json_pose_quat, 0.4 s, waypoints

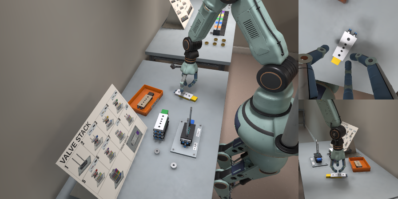R 354 -157 67, 3 11 -99, -29 -95 -11, 43, tips 0 -62 146, 12 7 146, -11 6 146. Base. Camera 208 827 887, 27 -68 -68, -95 -31 -6
{"arm": {"position": [0.354, -0.157, 0.067], "rotation": [0.055, -0.987, 0.149, -0.005], "gripper": 0.043, "thumb": [0.000, -0.062, 0.146], "index": [0.012, 0.007, 0.146], "middle": [-0.011, 0.006, 0.146]}, "base": [0.000, 0.000, 0.000]}

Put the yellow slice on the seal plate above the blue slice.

{"arm": {"position": [0.355, -0.158, 0.015], "rotation": [0.054, -0.987, 0.148, -0.004]}}
